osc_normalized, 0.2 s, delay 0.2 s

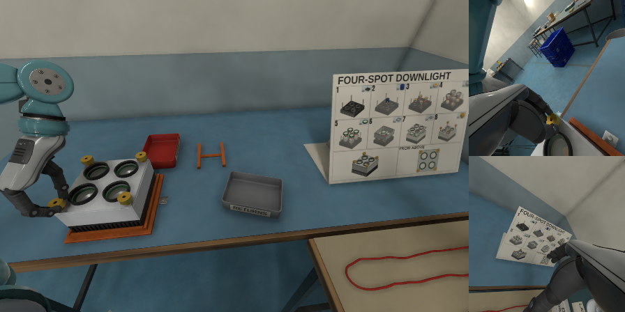R 538 -181 332, 0 0 -100, 100 -1 0, 96, tips 15 -12 123, 21 106 124, 4 106 125. L 240 457 117, 0 0 -100, 96 29 0, 15, tips 16 -31 124, 20 -65 125, 4 -59 125. Base. Camera 202 39 436, 67 35 -66, 46 -89 0

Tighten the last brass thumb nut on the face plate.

[0.000, 0.000, 0.000, 0.000, 0.000, 0.000, -1.00, 0.000, 0.000, 0.000, 0.000, 0.000, 0.000, 0.000, 0.000, 0.000, -0.002, 0.002, -0.001, 0.000, 0.000, 0.000, 0.56, 0.000, 0.016, 0.003, 0.000, -0.017, 0.002, -0.001, -0.008, 0.002, 0.000, 0.000, 0.000]
